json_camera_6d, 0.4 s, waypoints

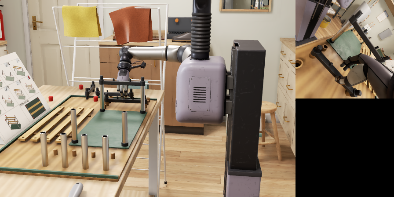R -103 -16 1854, 0 96 28, -16 27 -95, 27, tips 12 19 105, 20 59 105, 5 59 105, -8 34 55. Base. Camera 556, 0 -96 -27
{"arm": {"position": [-0.103, -0.016, 1.854], "rotation": [0.988, 0.045, -0.149, -0.155, 0.272, -0.950], "gripper": 0.027, "thumb": [0.012, 0.019, 0.105], "index": [0.020, 0.059, 0.105], "middle": [0.005, 0.059, 0.105], "ring": [-0.008, 0.034, 0.055]}, "base": [0.000, 0.000, 0.000]}

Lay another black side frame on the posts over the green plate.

{"arm": {"position": [-0.103, 0.005, 1.861], "rotation": [0.988, 0.044, -0.148, -0.154, 0.272, -0.950], "gripper": 0.027, "thumb": [0.012, 0.019, 0.105], "index": [0.020, 0.059, 0.105], "middle": [0.005, 0.059, 0.105], "ring": [-0.008, 0.034, 0.055]}, "base": [0.000, 0.000, 0.000]}
